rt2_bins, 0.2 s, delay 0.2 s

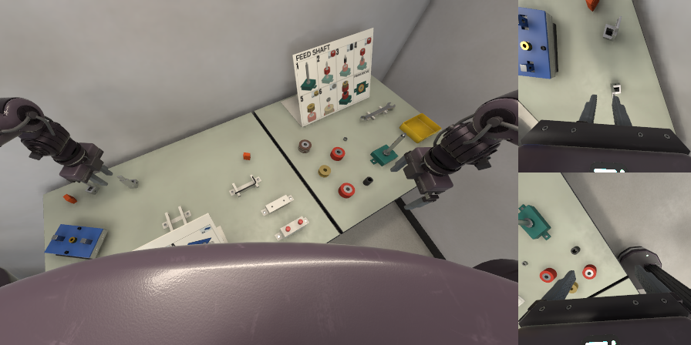R 360 -421 193, 0 0 -100, -100 0 0, 110. L 432 508 131, 0 0 -100, 100 -8 0, 28. Base. Camera 120 -1 723, 48 -1 -88, -1 -100 0

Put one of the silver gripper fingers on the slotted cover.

0 128 128 128 128 128 128 0 131 126 125 128 129 137 190 128 128 128
